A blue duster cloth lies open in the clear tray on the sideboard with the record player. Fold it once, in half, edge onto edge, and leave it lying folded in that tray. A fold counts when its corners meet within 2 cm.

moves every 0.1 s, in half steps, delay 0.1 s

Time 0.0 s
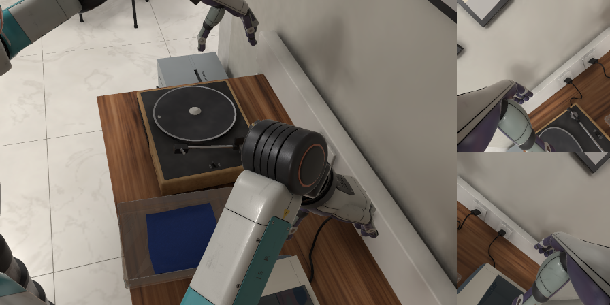C547 R548636341500600500595500531093t515490622i521603619m504605623r487605619l472601598e488635276 L511630450500600500405500469093t515510622i521397619m504395623r487394619l472398598e429622486

hold
L493504491t500496500i500503501m500504500r500504500l500502501
L483514473t500493500i500506502m500507500r500507500l500505503
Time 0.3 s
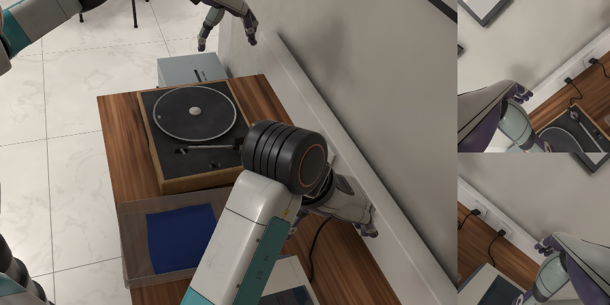C547 R548636341500600500595500531093t515490622i521603619m504605623r487605619l472601598e488635276 L511630450500600500405500469093t515510622i521397619m504395623r487395619l472399598e429622486

R498498500 L474524456t500490500i500509503m500510500r500510500l500507504
L465534445t500490500i500510503m500511500r500510500l500507503
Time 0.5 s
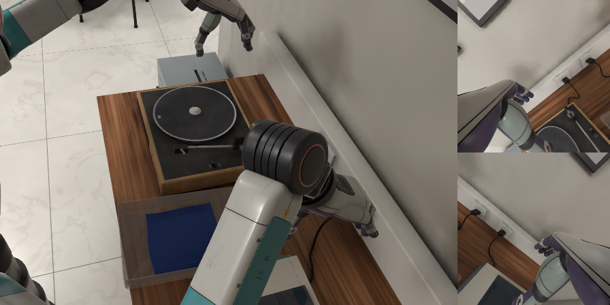C547 R548636341500600500595500530093t515490622i521603619m504605623r487605619l472601598e488635276 L509632446500600500405500469089t515504622i521401620m504400623r488400620l472402600e429622486

L460542434t500489500i500510502m500511500r500511500l501507503
L455548426500502500500t500489500i500511501m500511500r500511500l501507503
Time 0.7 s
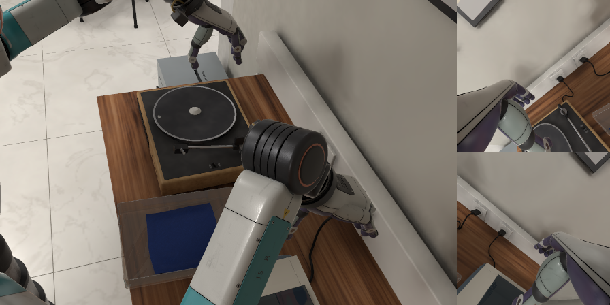C547 R548636341500600500595500531093t515490622i521603619m504605623r487605619l472601598e488635276 L505636439500600500405500469075t515498622i521408622m504407623r488407620l472407603e429624486

L452552422t500490500i500511501m500511500r500511500l500506502
L452554420t500493500i500511500m500511500r500510500l500507502
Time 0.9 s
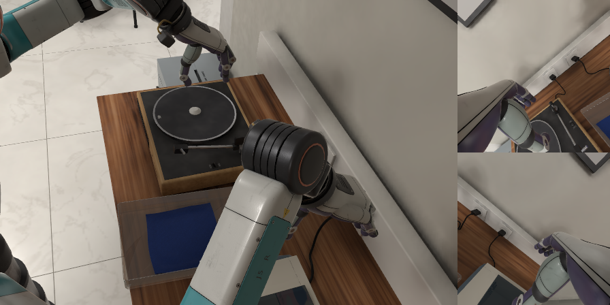C547 R548636341500600500595500531093t515490622i521603619m504605623r487605619l472601598e488635276 L500642431501600500405501470061t515491622i521415623m504414623r488414620l472411604e430626485

L452556422t500494500i500511500m500511500r500510500l500508502e523500484
L453556424498502502500t500495500i500509500m500511500r500511500l500507502e522490482
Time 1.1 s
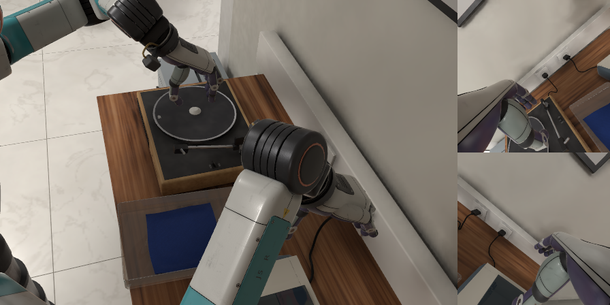C547 R548636341500600500595500531093t515490622i521603619m504605623r487605619l472601598e488635277 L496647424501600500405501470052t515487622i521420623m504420623r488419620l472414605e433629484

L455556424t500494500i500506500m500510500r500511500l500507502e528488479
L455560426t500493500i500506500m500505500r500506500l500508501e535488471
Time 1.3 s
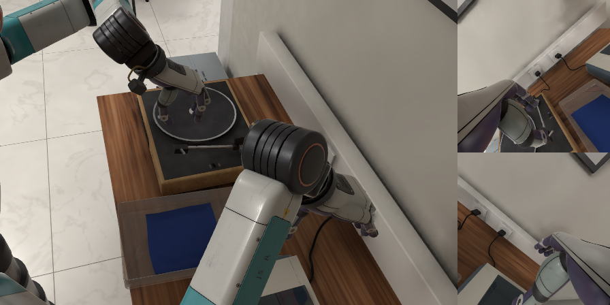C547 R548636341500600500595500531093t515490622i521603619m504605623r487605619l472601598e488635276 L489655413500600500404500471040t515483622i521428623m504429623r488428620l472420607e436627482

L457564430500502500500t500492500i500506500m500504500r500504500l500509501e539484462
L457566430t500492500l500504500e544492458
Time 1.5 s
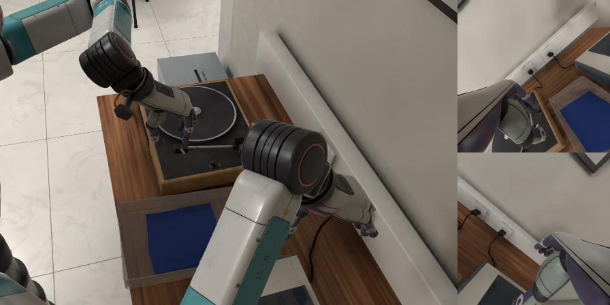C547 R548636341500600500595500531093t515490622i521603619m504605623r487605619l472601598e488635277 L485662405500600500404500471032t515479622i521431623m504432623r488432620l472426608e440626478

L458568434t500495500l500504500e548498451
L460574436t500499500e551508443
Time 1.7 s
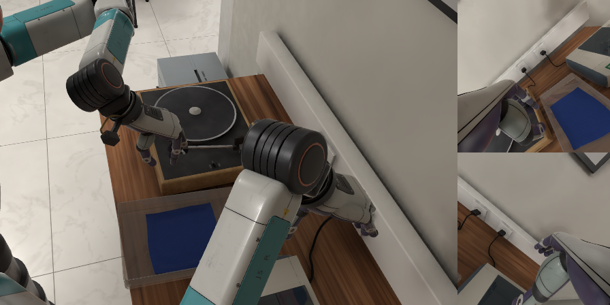C547 R548636341500600500595500530093t515490622i521603619m504605623r487605619l472601598e488635276 L480670397500600500404500472025t515474622i521434623m504434623r488433620l472429608e445625474

L464578439t500497500e550510437
L467582445e546524433
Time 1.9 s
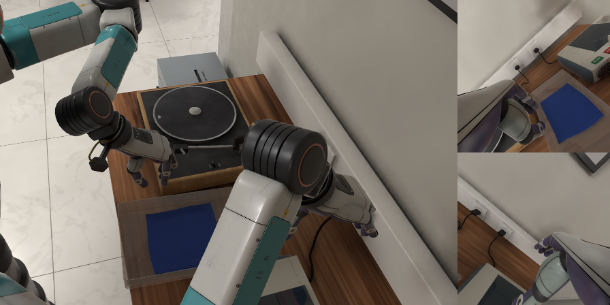C547 R548636341500600500595500530093t515490622i521603619m504605623r487605619l472601598e488635277 L476678390500600500404500472024t515473622i521434623m504434623r488433620l472431608e450626467

L472578454500502500500
L479570466
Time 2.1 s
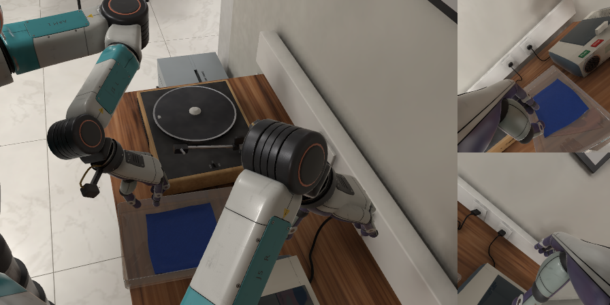C547 R548636341500600500595500530093t515490622i521603619m504605623r487605619l472601598e488635277 L473688384500600500404500472022t516471622i521434623m504434623r488433620l472431608e456628460

L486556479
L491540487
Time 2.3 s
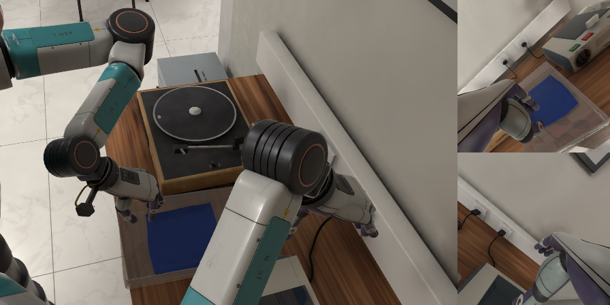C547 R548636341500600500595500530093t515490622i521603619m504605623r487605619l472601598e488635277 L471695381500600500404500472021t516471622i521434623m504434623r488433620l472431608e459634455

L493524493
hold
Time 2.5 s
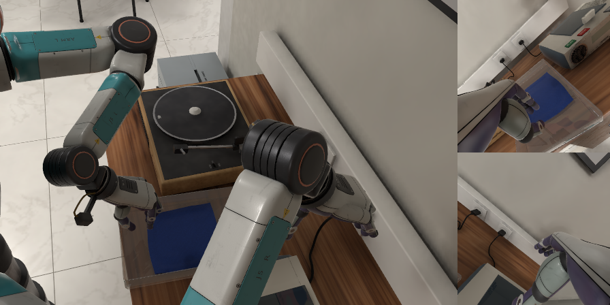C547 R548636341500600500595500531093t515490622i521603619m504605623r487605619l472601598e488635277 L470699379500600500404500472021t516471622i521434623m504434623r488433620l472431608e460638453

hold
hold
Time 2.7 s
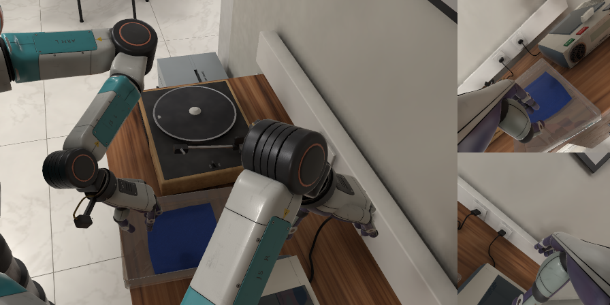C547 R548636341500600500595500531093t515490622i521603619m504605623r487605619l472601598e488635277 L470700379500600500404500472021t516471622i521434623m504434623r488433620l472431608e460639452

hold
L502516500
L506534499e500512498
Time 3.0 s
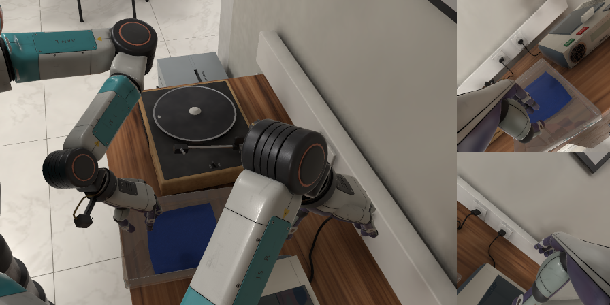C547 R548636341500600500595500531093t515490622i521603619m504605623r487605619l472601598e488635277 L470700379500600500404500472021t516471622i521434623m504434623r488433620l472431608e460639452

L508542503500502500500
L511542507
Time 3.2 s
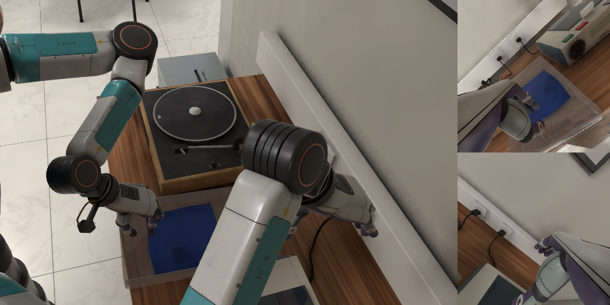C547 R548636341500600500595500531093t515490622i521603619m504605623r487605619l472601598e488635277 L471705379500600500404500473021t516471622i521434623m504434623r488433620l472431608e460640452

L511536509
L509526509
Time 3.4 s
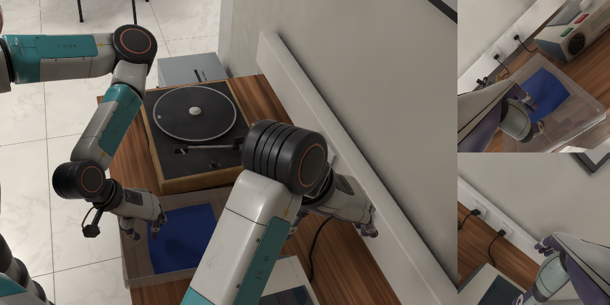C547 R548636341500600500595500531093t515490622i521603619m504605623r487605619l472601598e488635276 L472709380500600500404500473021t516471622i521434623m504434623r488433620l472431608e459643453

L507518507
L505510506
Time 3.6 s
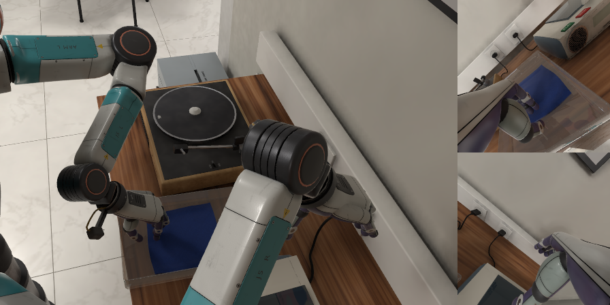C547 R548636341500600500595500531093t515490622i521603619m504605623r487605619l472601598e488635276 L473712381500600500404500473021t516471622i521434623m504434623r488433620l472431608e458644454

L502504504
hold
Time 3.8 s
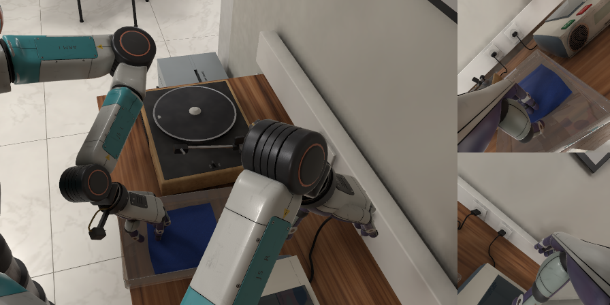C547 R548636341500600500595500531093t515490622i521603619m504605623r487605619l472601598e488635276 L474713382500600500404500473021t516471622i521434623m504434623r488433620l472431608e458645454

hold
L500498500
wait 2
L500502502
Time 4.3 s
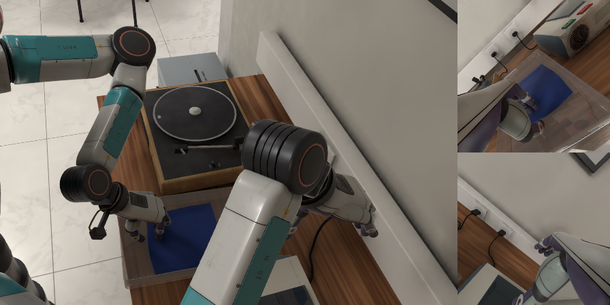C547 R548636341500600500595500531093t515490622i521603619m504605623r487605619l472601598e488635276 L474713382500600500404500473021t516471622i521434623m504434623r488433620l472431608e457645455

hold
L500502502
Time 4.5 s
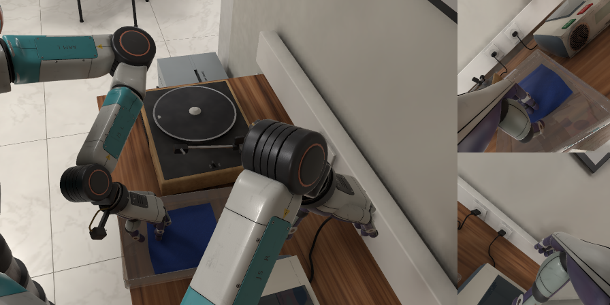C547 R548636341500600500595500531093t515490622i521603619m504605623r487605619l472601598e488635276 L474713382500600500404500473021t516471622i521434623m504434623r488433620l472431608e457645455

L500500500
hold
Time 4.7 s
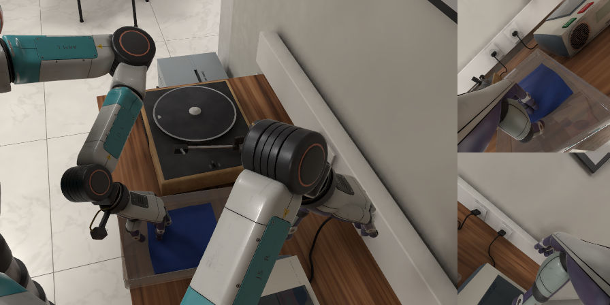C547 R548636341500600500595500531093t515490622i521603619m504605623r487605619l472601598e488635276 L474713382500600500404500473021t516471622i521434623m504434623r488433620l472431608e457645455

hold
L500502500
L502504502
hold
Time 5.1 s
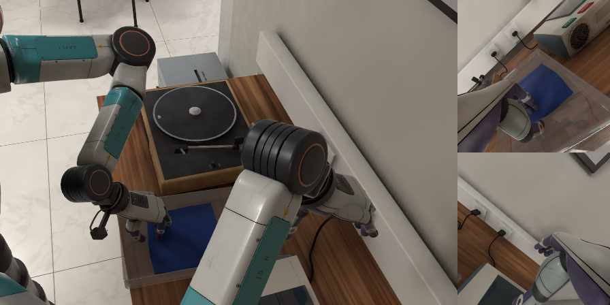C547 R548636341500600500595500531093t515490622i521603619m504605623r487605619l472601598e488635276 L474714382500600500404500473021t516471622i521434623m504434623r488433620l472431608e457645455

Lm500499500
Li500499500
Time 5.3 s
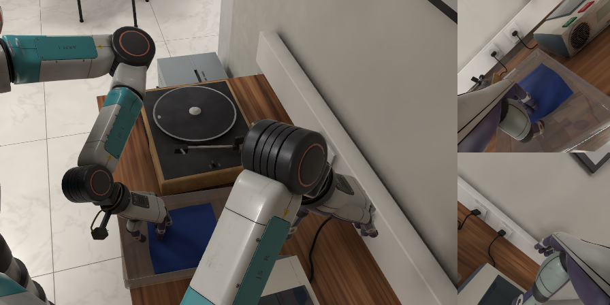C547 R548636341500600500595500531093t515490622i521603619m504605623r487605619l472601598e488635276 L474714382500600500404500473021t516471622i521435623m504435622r488433620l472431608e457645455

Lm500498501
Lm500498501
L500502502
L502504502i500499499m499498500
Lm499497500
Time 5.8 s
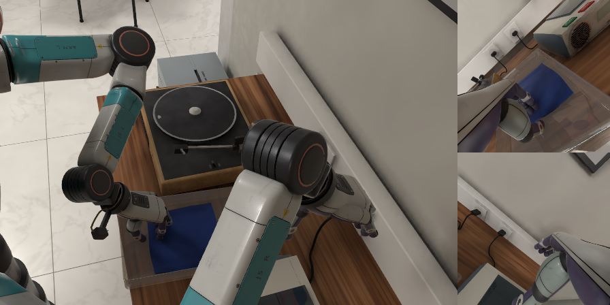C547 R548636341500600500595500531093t515490622i521603619m504605623r487605619l472601598e488635276 L474714383500600500404500473021t516471622i521434623m504435623r488433620l472431608e457645455

hold
Lm500497501
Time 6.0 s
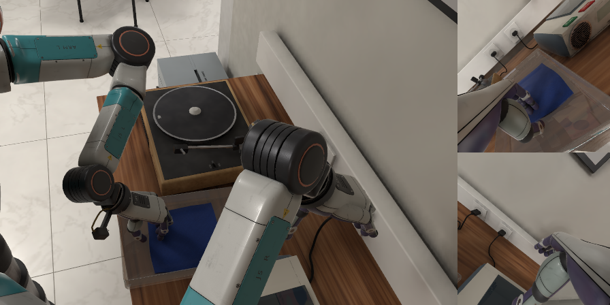C547 R548636341500600500595500531093t515490622i521603619m504605623r487605619l472601598e488635276 L475714383500600500404500473021t516471622i521434622m504435622r488433620l472431608e457645455

L498502502i500499501
Lm500497502
hold
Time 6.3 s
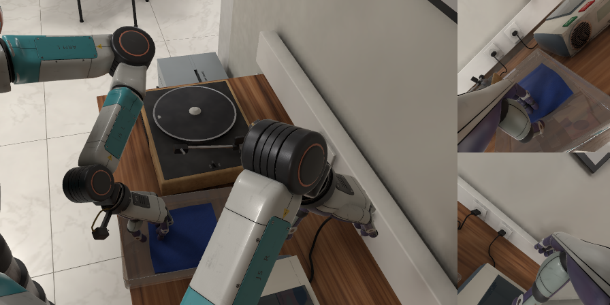C547 R548636341500600500595500531093t515490622i521603619m504605623r487605619l472601598e488635276 L475714383500600500404500473021t516471622i521434622m504434622r488433620l472431608e457645455

L500504500500500502500t499498499i500499500m500499501r500502500l501502500
Li500502500m500502500l501503500
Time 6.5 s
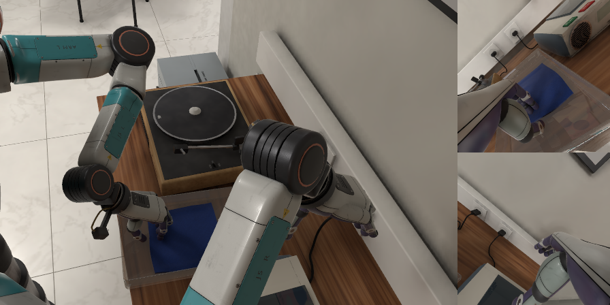C547 R548636341500600500595500531093t515490622i521603619m504605623r487605619l472601598e488635276 L474714383501600500404501473021t516471622i521434623m504434623r488433620l472431608e457645455

Lt500494499m500501500r500505500l500506500
Lt500499500i500499500r500502500l500501500
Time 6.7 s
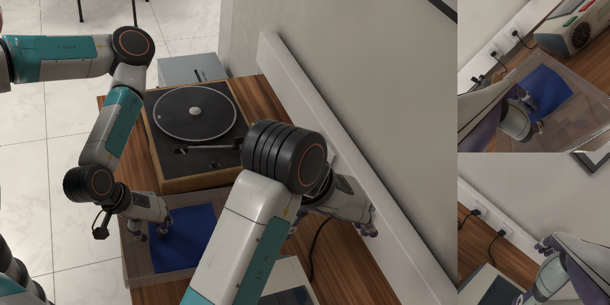C547 R548636341500600500595500531093t515490622i521603619m504605623r487605619l472601598e488635276 L475714383500600500404500473019t515469622i521435623m504435622r488435620l473433608e457645455

Lt500499501i500502500m500503501r500502500l500502500
Lt500497499m500500501r500503500l500503500
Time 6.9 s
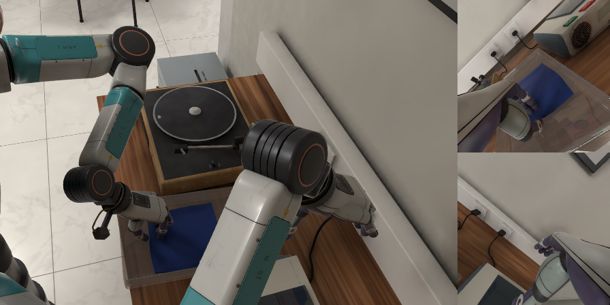C547 R548636341500600500595500531093t515490622i521603619m504605623r487605619l472601598e488635276 L475714383500600500404500473016t515467621i521435623m504436622r488437620l472436608e457645455

L498502500t501488495i500507498m500502499
Lt502480492i500512497m500505498r500504500l500504500
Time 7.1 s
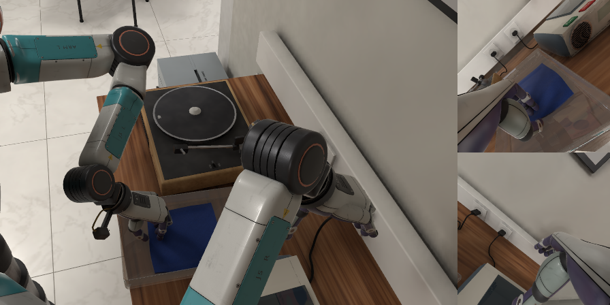C547 R548636341500600500595500531093t515490622i521603619m504605623r487605619l472601598e488635276 L475714383500600500404500473014t515467622i521436623m504438623r488438620l472436608e457645455

L498504500t502483493
Li499508498
